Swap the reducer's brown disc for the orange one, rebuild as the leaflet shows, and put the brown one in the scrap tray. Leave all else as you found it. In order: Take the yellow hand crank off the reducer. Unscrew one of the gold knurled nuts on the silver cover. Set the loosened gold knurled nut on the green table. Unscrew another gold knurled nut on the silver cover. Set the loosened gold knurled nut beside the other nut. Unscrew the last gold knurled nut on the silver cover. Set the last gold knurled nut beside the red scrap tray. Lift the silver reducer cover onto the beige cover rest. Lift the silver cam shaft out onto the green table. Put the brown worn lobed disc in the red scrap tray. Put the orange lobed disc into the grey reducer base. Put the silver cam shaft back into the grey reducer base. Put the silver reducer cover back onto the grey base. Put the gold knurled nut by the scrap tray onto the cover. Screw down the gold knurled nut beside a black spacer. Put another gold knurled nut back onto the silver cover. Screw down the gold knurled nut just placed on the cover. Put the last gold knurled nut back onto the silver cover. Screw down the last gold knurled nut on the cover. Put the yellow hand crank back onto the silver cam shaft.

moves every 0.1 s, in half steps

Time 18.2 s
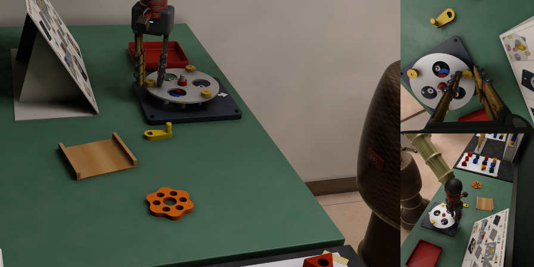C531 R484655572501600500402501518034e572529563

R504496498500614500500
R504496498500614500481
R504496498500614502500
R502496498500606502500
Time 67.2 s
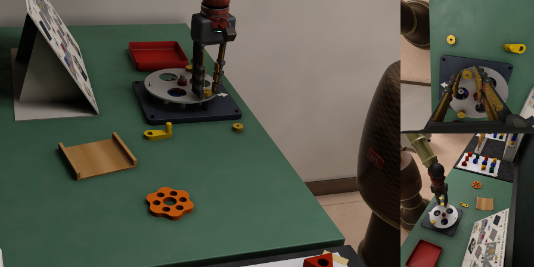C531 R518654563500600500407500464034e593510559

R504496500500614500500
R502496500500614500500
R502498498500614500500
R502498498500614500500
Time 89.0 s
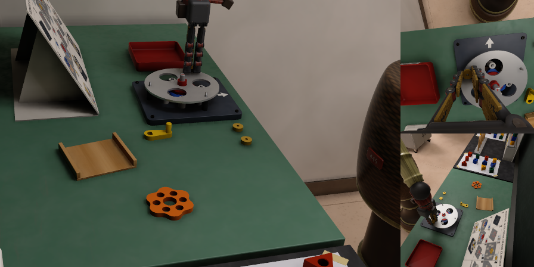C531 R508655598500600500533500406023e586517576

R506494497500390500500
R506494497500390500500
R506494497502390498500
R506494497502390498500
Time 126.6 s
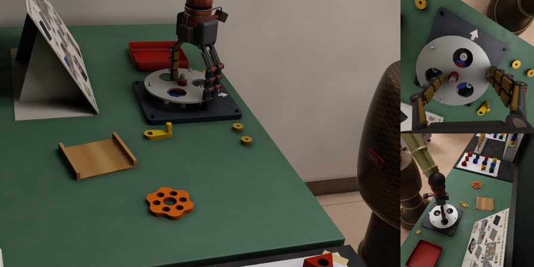C531 R509658572500600500573499431112e586517564

hold
hold
hold
hold
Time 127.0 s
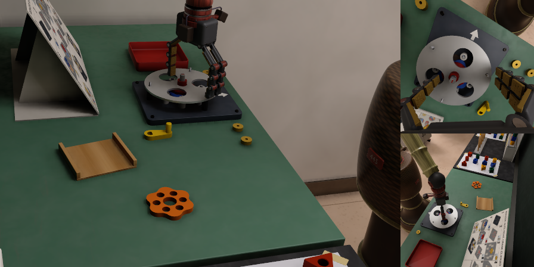C531 R509658572500600500573499431132e586517564

hold
hold
R504502498
R504512498
R506518499
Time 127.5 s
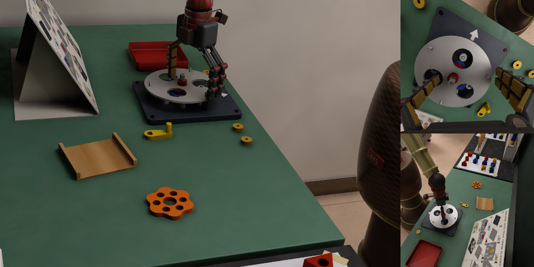C531 R509660572501600500573499431132e585518564

R504514498502500502500
R502504498
hold
hold
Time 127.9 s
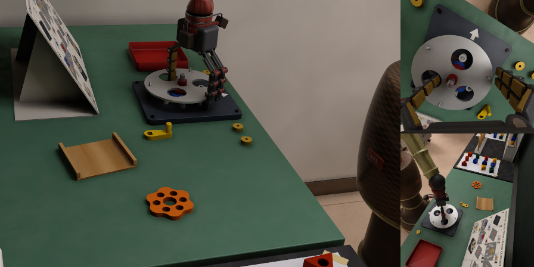C531 R509662572500600500573500431132e585519563

R502494500500500500494
R500492500
hold
R502494498500500500480
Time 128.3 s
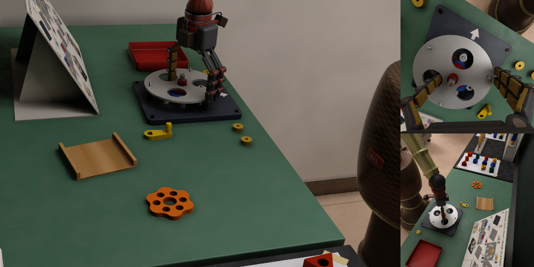C531 R509661572500600500573500431124e585519563

R504494498
R504492498
hold
hold
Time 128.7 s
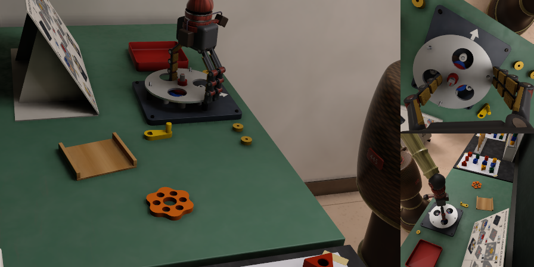C531 R509661572500600500573500431121e585518563

hold
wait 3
R500492498
hold
hold
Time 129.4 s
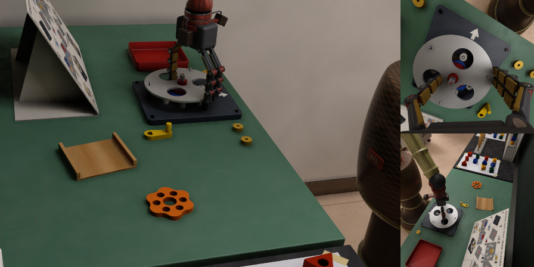C531 R509661572500600500573500431120e585518563

hold
R504484500
R504472500
R502452500
R500438496
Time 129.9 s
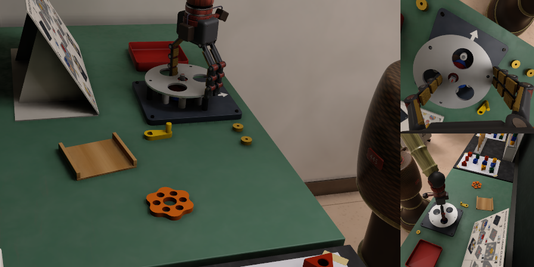C531 R509656572500600500573500431120e587516563

R493440487
R486456473
R474478452
R457490434
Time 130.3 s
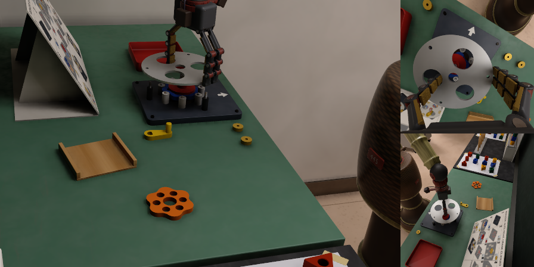C531 R506648567500600500572500431120e588513560

R449496419
R445494411
R444494409
R444494409
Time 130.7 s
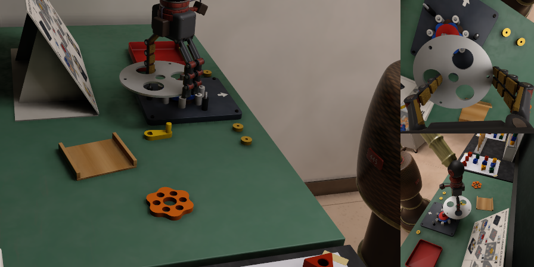C531 R494648549501600501572500431120e581519552

R444496409
R442494409
R444494407
R444494407
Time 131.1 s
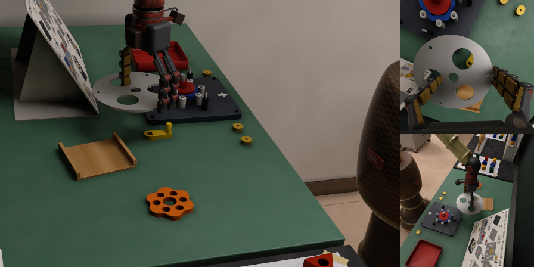C531 R482648530501600501572500431120e574527542

R444494409
R443494411
R445496413
R449500419
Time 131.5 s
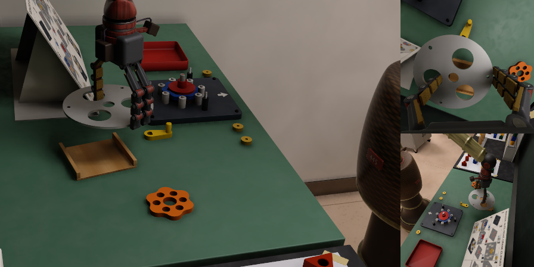C531 R470648510501600501573500431120e566540533

R459516436
R474534456
R488556479
R497566494
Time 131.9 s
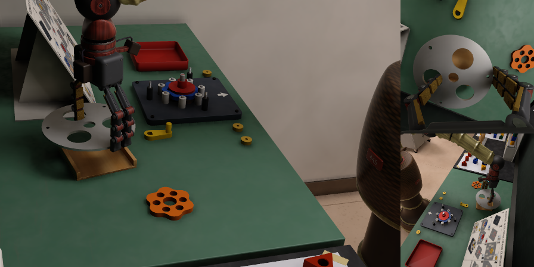C531 R463655500501600501573500431120e561554527

R504562502498500502500
R504548504
R502526504
R504518502500500502515
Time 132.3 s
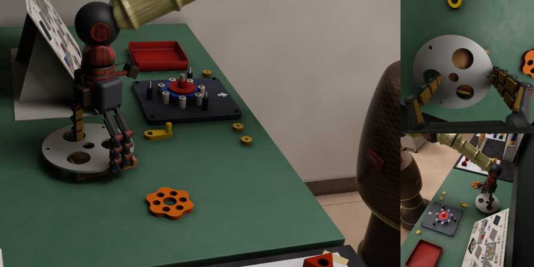C531 R463666500500600500573499431120e559560527

hold
R504500502
hold
hold
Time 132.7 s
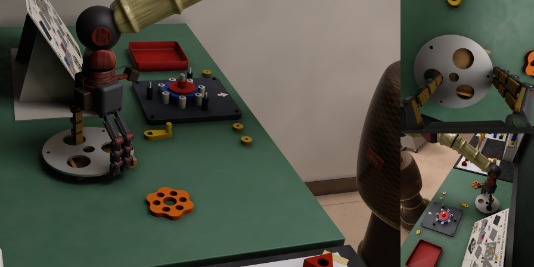C531 R463668500500600500573500431127e559560527

hold
hold
hold
hold
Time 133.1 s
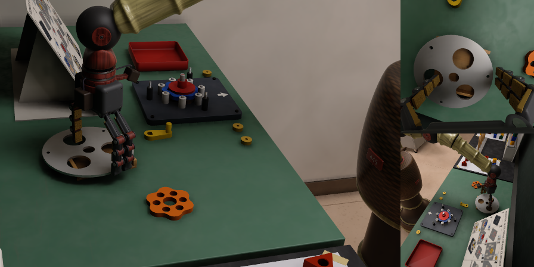C531 R463668500500600500573500431132e559561527

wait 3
R504498504
hold
R504498504
hold
hold
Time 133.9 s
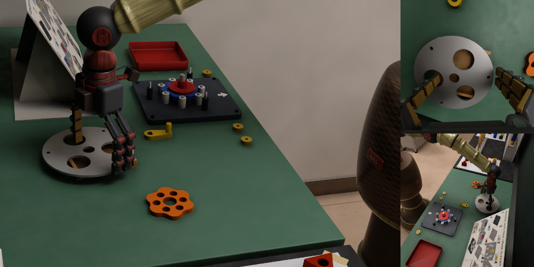C531 R463668500500600500573500431132e559561527

R504484500
R504470500
R504442502
R504422502
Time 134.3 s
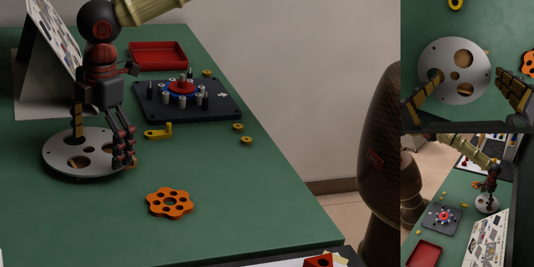C531 R463663500500600500573500431132e560557527

R502404502
R505404506500502498460
R512424519500514498460
R521452536500528500460
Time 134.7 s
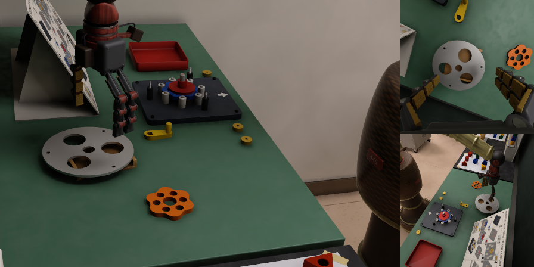C531 R464645502500600500570500429132e563546528

R535478561500546500500
R543488584500562500460
R552494599500572498460
R555496605500578498460
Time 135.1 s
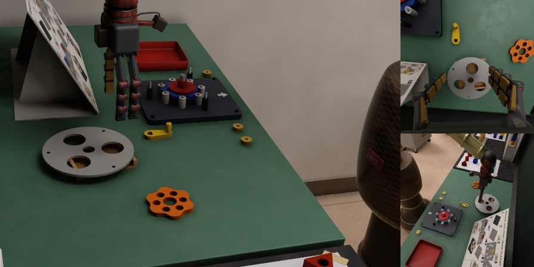C531 R472642517499600500535500406102e569533536

R555496605500580500460
R557496605500580500460
R557496603500580500460
R557496603500580498460
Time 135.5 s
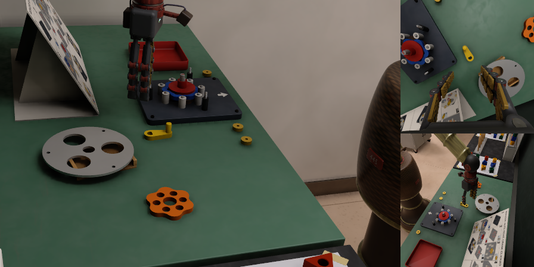C531 R483642539499600500477499403065e577522547

R555496603500580498465
R555496603500580498500
R557496603502580498500
R558496599502578498500
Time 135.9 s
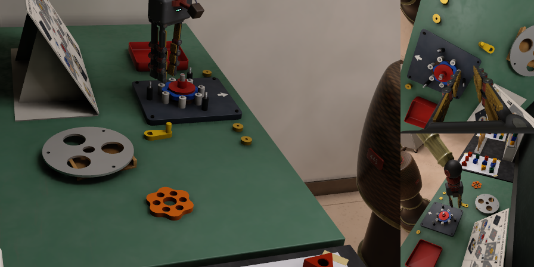C531 R494642561499600500427499431030e584516558

R549496588502570500500
R540500572500558500500
R528512547500538498500
R518526526502522498500
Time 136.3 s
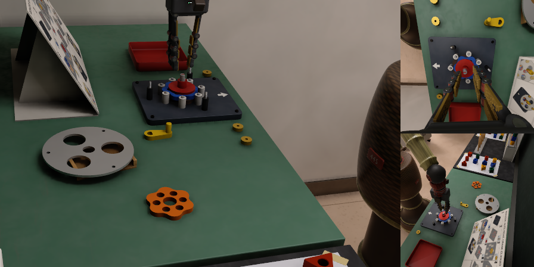C531 R502643577499600499406499467030e588513565

R507532511
R504530500
R504524498500500500500
R504516498500500500470
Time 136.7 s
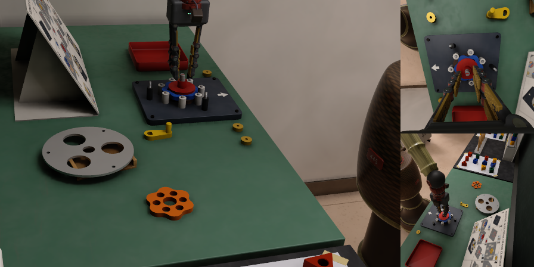C531 R503650578500600500404500471030e586516566

R502506500
hold
hold
hold
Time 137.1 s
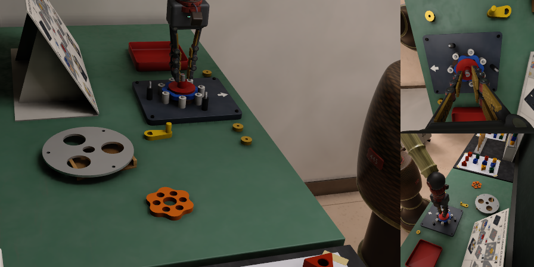C531 R503652578500600500404500471020e585517566

hold
hold
hold
hold
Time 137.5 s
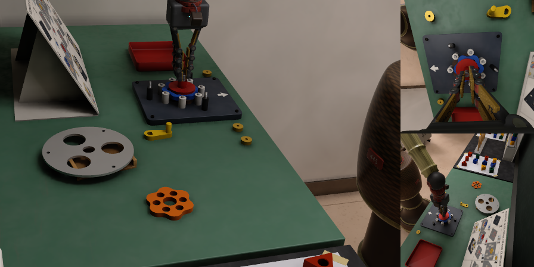C531 R503652578500600500404500471010e585517566

hold
hold
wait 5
R504496496
hold
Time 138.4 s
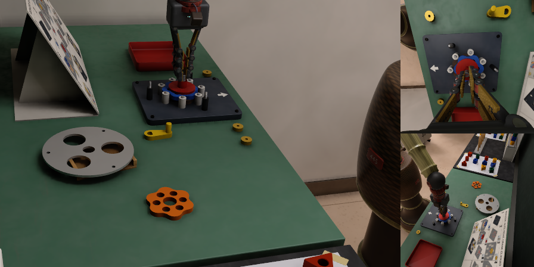C531 R503652578500600500404500471009e585517566

hold
R502496496
hold
R504496496500496500500
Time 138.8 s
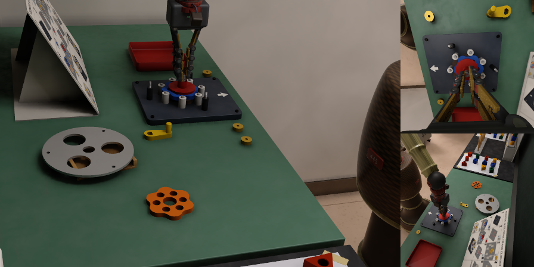C531 R503652578500600501404500471009e585517566

R504496496500482500500
R504496496498460500500
R504498496498428500500
R504498496498402500500
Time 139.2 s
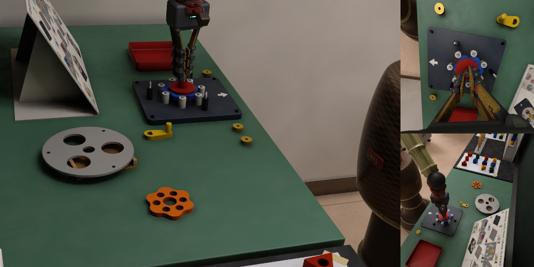C531 R503652578499600500416500446009e585517566

R504498496500388500500
R504498496500386500500
R504498496500392498500
R506498497500406498500
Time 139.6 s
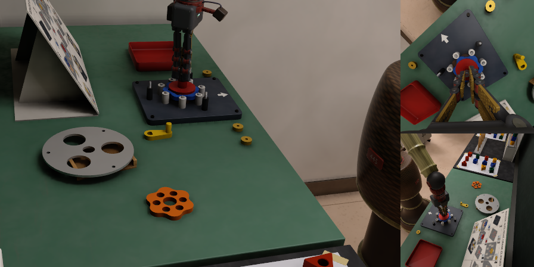C531 R503652578499600500479500402009e585517566

R506498497500442500500
R506498499500486500500
R504498498500538500500
R504498498500572498500
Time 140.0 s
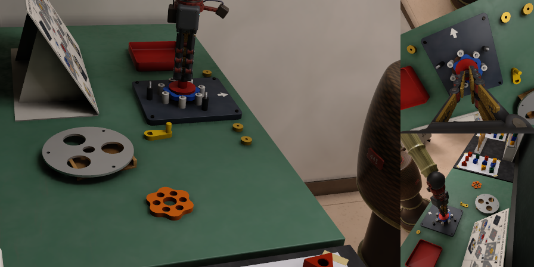C531 R503652577499600500492500400009e585517566

R504498498500574500500
R504498498498556500500
R504498498498530500500
R504498498500512500500
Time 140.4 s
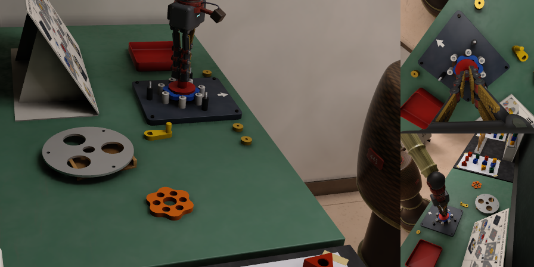C531 R503652578499600500454500411009e585517566

hold
hold
R504488498
R504474498
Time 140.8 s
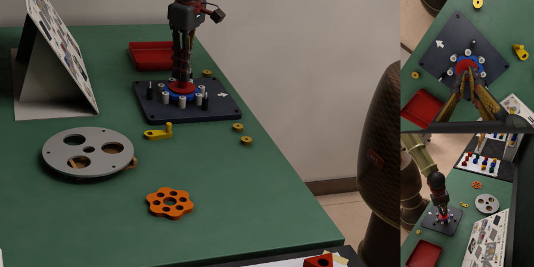C531 R503652577499600500452500412009e586516566

R504448498
R506428497
R509430483
R513444465
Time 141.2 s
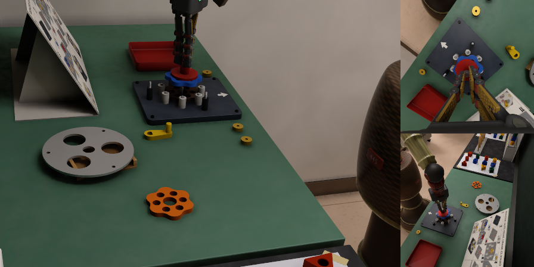C531 R504640576499600500453500412009e591510564

R519468437
R525484416
R533496400
R535494395
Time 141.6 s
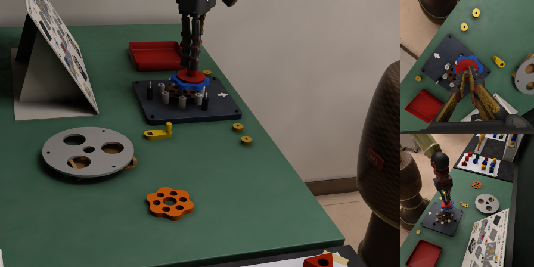C531 R509637560499600501453500412009e595506557

R537494395
R535498401
R529512416
R521532438
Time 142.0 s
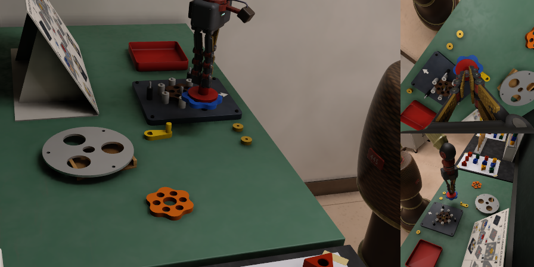C531 R515637542499600501453500412009e599504548

R513556465
R507572487
R502566498
R502548502
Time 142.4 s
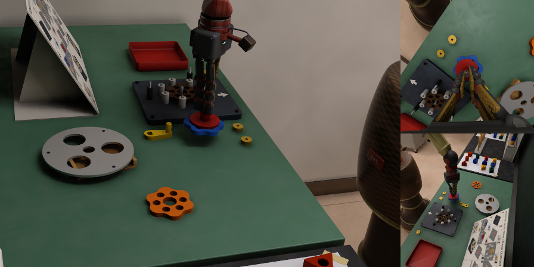C531 R517652535500600500453500412009e593510545

R502528502
R504518500500500500521
hold
R502500500
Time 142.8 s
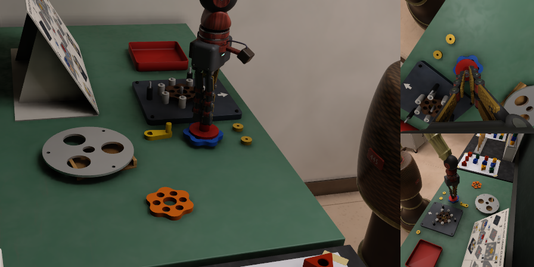C531 R517657535500600500453500412011e591513545

hold
hold
hold
hold
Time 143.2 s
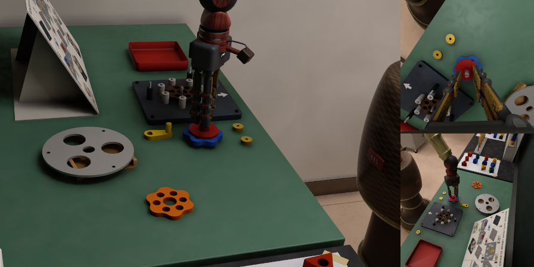C531 R517657535500600500453500412030e591513545

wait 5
R500498502
hold
hold
hold
R504486502
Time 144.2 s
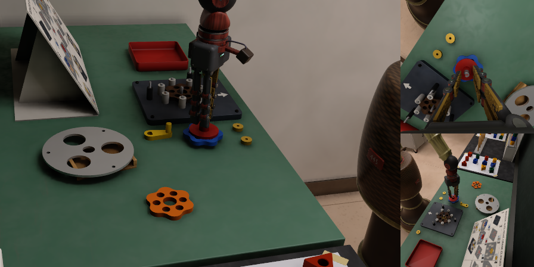C531 R517657535500600500453500412030e591513545

R504472502500500500540
R501452506500496502540
R499444512500490500540
R497454532500474500540
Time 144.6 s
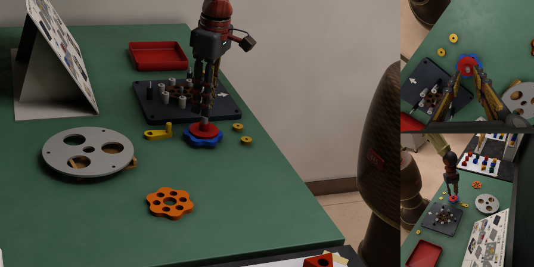C531 R517649536499600500456500410034e595509546

R493474556500458500540
R491490582500438498540
R487494601500422498540
R489498611500414500500
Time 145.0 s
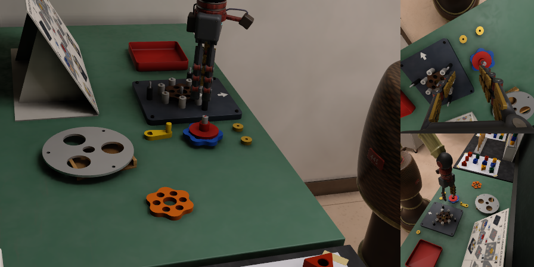C531 R514646551500600500496500400067e595508553

R488498613500412500500
R489496611502412500500
R487496605502414500500
R489500587502428502500
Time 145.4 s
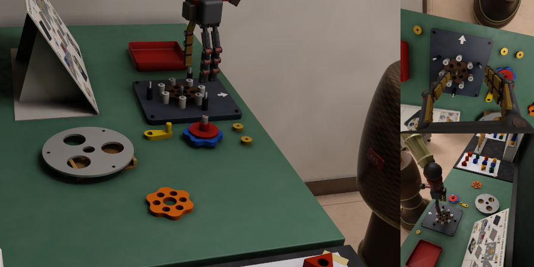C531 R511646575500600499556499417089e592510564

R494510566502446500500
R499528538502468500500
R501544516502484500500
R502542504
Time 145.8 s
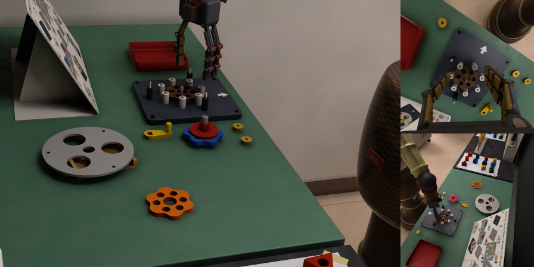C531 R510652585501600499576499435089e589515570

R502528500
R502512498
R504502498
hold
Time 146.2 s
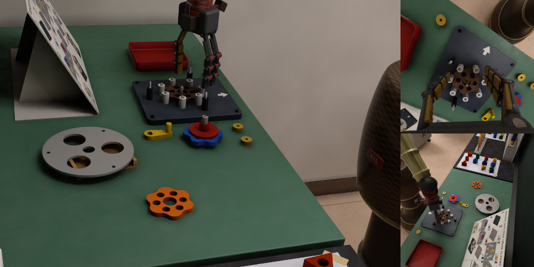C531 R510656585501600499576499435089e587517570

hold
hold
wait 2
R502496496
hold
